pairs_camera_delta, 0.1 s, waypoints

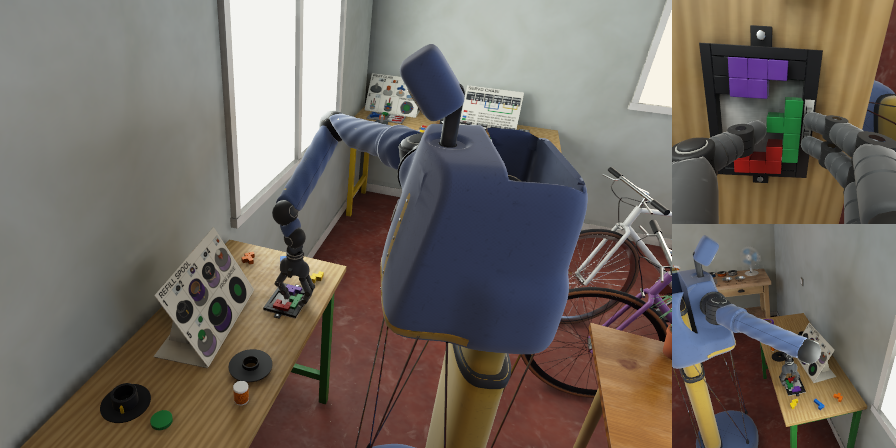R -156 274 1893, -4 86 51, 95 20 -26, 41, tips 0 -32 176, 15 32 178, -15 32 178. Base. Camera 1230, 5 -86 -50

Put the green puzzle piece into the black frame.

position x=+0 y=+0 z=+0 rotation rx=+0.4 ry=-0.3 rz=+0.0 grip=+3 thumb thumb_x=+0 thumb_y=-1 thumb_z=+0 index index_x=+0 index_y=+1 index_z=+0 middle middle_x=+0 middle_y=+1 middle_z=+0 | base forward=+0 left=+0 turn_left=+0.0
